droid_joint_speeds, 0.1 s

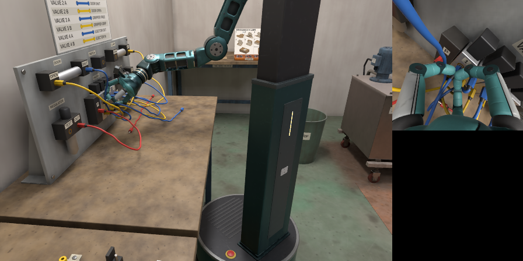R joints -54 15 70 64 -55 34, 329 509 958, 39 75 -54, 89 -46 0, 6, tips 0 -14 138, 2 1 129, -14 8 138. Torso joints 825. Base. Camera -689 864 1290, 71 -56 -42, -63 -78 -2

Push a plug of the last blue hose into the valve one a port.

[-0.03, -0.10, 0.11, -0.01, 0.02, 0.01, 1.00, 0.000, -0.034, 0.020, 0.039, 0.024, 0.027, -0.032, 0.016, 0.020, 0.000, 0.000, 0.000, 0.00]
